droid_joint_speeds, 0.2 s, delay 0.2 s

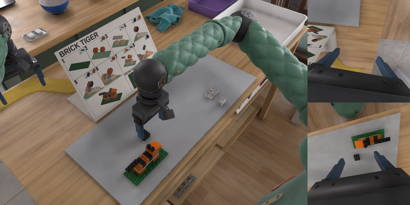R joints 97 19 -78 119 -77 99 -86, 533 108 156, 0 0 -100, -14 99 1, 88. L joints 97 49 -70 88 94 -115 41, 820 367 266, 0 0 -100, 0 100 0, 110. Torso joints 454. Camera 126 427 829, 52 -42 -74, -64 -76 -2

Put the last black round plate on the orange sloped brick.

[0.20, 0.13, -0.12, -0.13, 0.11, -0.04, -0.25, 0.00, 0.00, 0.00, 0.00, 0.00, 0.00, 0.00, 0.00, 0.00, -0.001]
